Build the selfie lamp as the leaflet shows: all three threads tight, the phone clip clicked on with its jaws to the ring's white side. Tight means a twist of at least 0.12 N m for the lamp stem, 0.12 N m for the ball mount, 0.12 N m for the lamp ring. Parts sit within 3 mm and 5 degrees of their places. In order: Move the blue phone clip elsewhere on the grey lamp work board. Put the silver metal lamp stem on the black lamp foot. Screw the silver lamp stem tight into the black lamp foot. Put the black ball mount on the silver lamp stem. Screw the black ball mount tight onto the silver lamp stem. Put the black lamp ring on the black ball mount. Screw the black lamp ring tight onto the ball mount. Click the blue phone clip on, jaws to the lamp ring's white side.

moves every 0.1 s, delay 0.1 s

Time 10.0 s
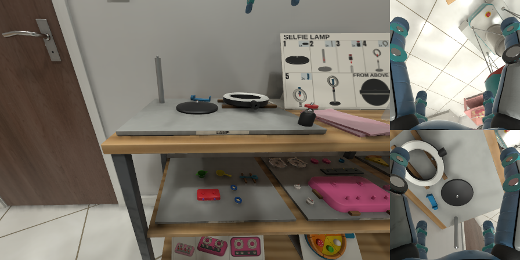C525 R539461349500600500404500472126t500427623i572500623m500572623r428500623e592440312 L449460298500600500596500528126t500573623i573500623m500427623r427500623e392440267 E484524

B497476475
B497475479
R500498499 L500498498 B496474485
hold
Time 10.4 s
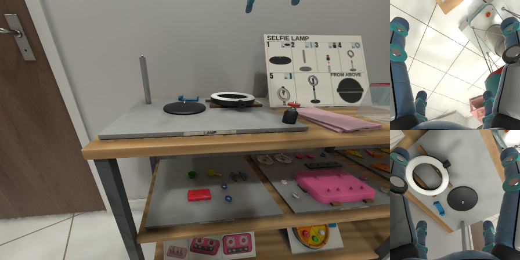C525 R539461349500600500404500472126t500427623i572500623m500572623r428500623e592439312 L449460298500600500596500528126t500573623i573500623m500427623r427500623e392440266 E484524

hold
hold
hold
hold
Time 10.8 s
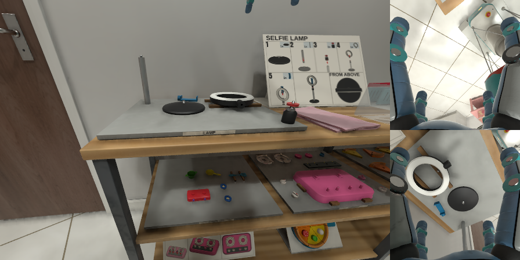C525 R539461349500600500404500472126t500427623i572500623m500572623r428500623e592439312 L448460298500600500596500528126t500573623i573500623m500427623r427500623e392440266 E484524

hold
hold
hold
B500500500
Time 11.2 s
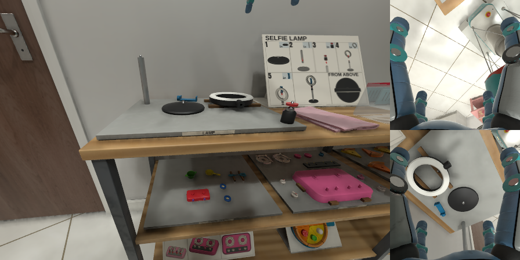C525 R539461349500600500404500472126t500427623i572500623m500572623r428500623e592439312 L448460298500600500596500528126t500573623i573500623m500427623r427500623e392440267 E484524

B506500507
B517500520
B530501539
R499499501 L499499500 B537503563
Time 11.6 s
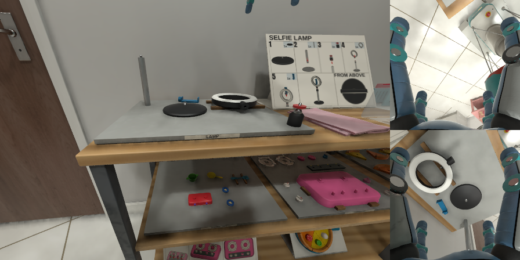C525 R539460349500600500404500472126t500427623i572500623m500572623r428500623e593440310 L449460298500600500596500528126t500573623i573500623m500427623r427500623e393440266 E484524

R494499501 B537504564
B529506544
B515508514
R505497496 L504497497
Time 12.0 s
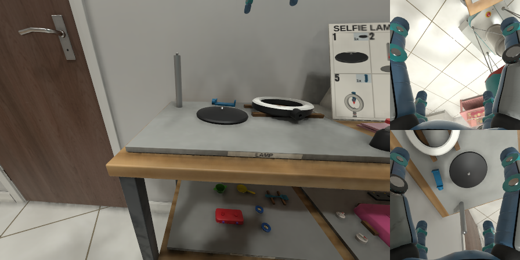C525 R538461349500600499404500472126t500427623i572500623m500572623r428500623e592439310 L448461298500600500596500528126t500573623i573500623m500427623r427500623e393440266 E484524

L504497496
R500499499
hold
hold
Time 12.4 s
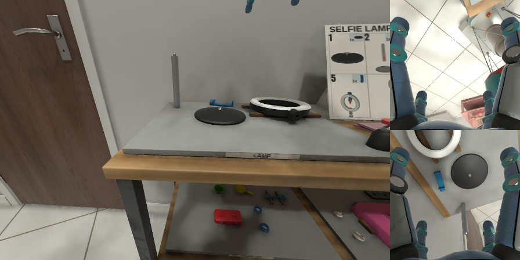C525 R539461349500600500404500472126t500427623i572500623m500572623r428500623e592439312 L448461298500600500596500528126t500573623i573500623m500427623r427500623e392440266 E484524

hold
hold
hold
hold
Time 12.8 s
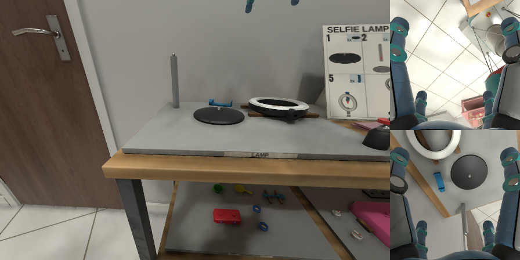C525 R539460349500600500404500472126t500427623i572500623m500572623r428500623e592439312 L448460298500600500596500528126t500573623i573500623m500427623r427500623e392440267 E484524

B500500500 E498498
E488483
E471460
E458443
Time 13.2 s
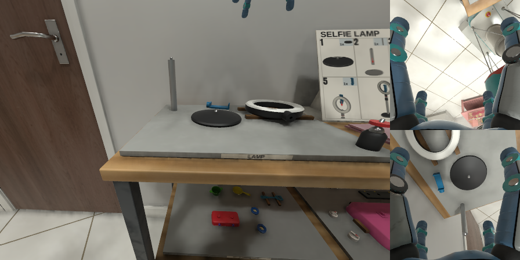C523 R536461350500600500405500470126t500427623i572500623m500572623r428500623e589440314 L447461296500600500595500530126t500573623i573500623m500427623r427500623e391441264 E482522

E459445
hold
hold
hold
